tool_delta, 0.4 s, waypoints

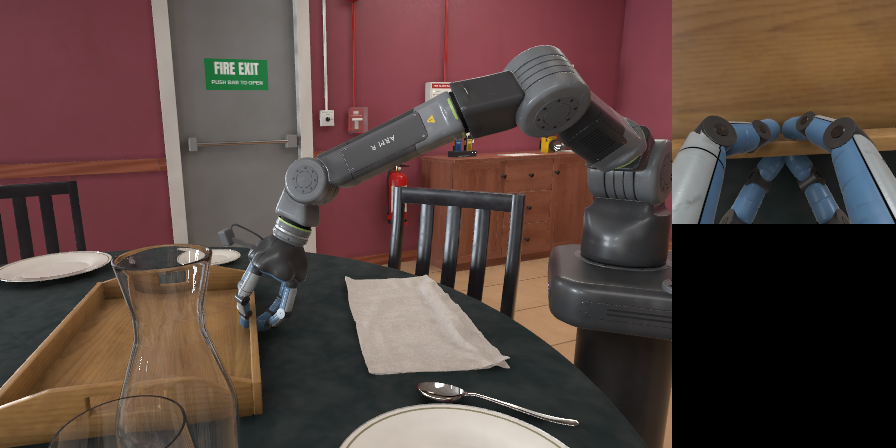R -144 317 737, -42 90 -7, 54 31 78, 15, tips 0 -16 146, 13 -4 146, -3 16 143, -15 5 144. Camera 347, 0 21 98, 100 2 0

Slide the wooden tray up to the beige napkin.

R453546468501501500485t499516491i480513486m514487493r515483492
